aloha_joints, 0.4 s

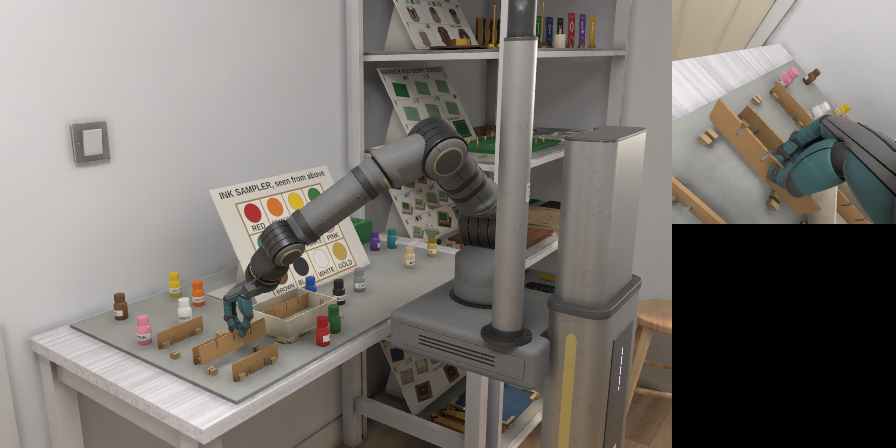R joints -94 43 -38 92 -15 37 78, 350 421 66, 0 0 -100, 100 1 0, 0, tips 14 35 103, 18 46 103, 4 45 101. Torso joints 512. Base. Camera -504 1159 559, 62 -74 -25, -77 -64 -2
[-1.639, 0.748, -0.660, 1.610, -0.259, 0.640, 1.357, 0.00, 0.014, 0.035, 0.103, 0.018, 0.046, 0.103, 0.004, 0.045, 0.101, 0.512, 0.000, 0.000, 0.000]

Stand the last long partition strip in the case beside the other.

[-1.639, 0.742, -0.661, 1.606, -0.260, 0.649, 1.353, 0.00, 0.015, 0.047, 0.097, 0.017, 0.039, 0.100, 0.004, 0.039, 0.098, 0.512, 0.000, 0.000, 0.000]
